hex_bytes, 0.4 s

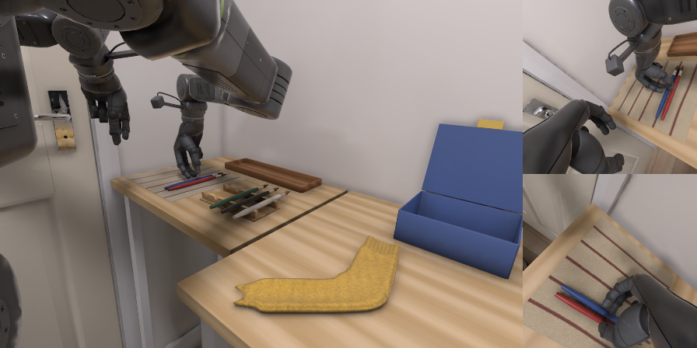R -180 241 767, 36 87 -34, -63 49 60, 20, tips 15 30 124, 23 66 126, 6 63 125, -9 40 66, -21 39 60. L -304 120 623, 0 100 0, 27 0 -96, 38, tips 15 -21 124, 24 -73 125, 6 -73 125, -10 -40 66, -21 -39 60. Base. Camera 273, 1 30 95, 100 -3 0

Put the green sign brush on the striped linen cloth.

8164A58BD5AD7EA7ACCE08008008008008008008008008008008008008008008008048047FF8008008009B1800800800800800800800800800800800800800800800800800800
